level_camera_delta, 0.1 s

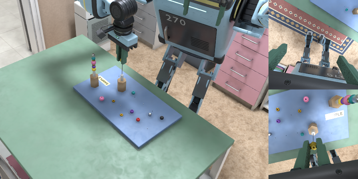R -9 683 918, 0 100 0, -67 0 75, 15. L 261 500 939, 0 100 0, -86 0 52, 110. Base. Camera 854, 4 67 74, 100 -6 0

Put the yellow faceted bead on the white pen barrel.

R501520499500500500486 B500500500
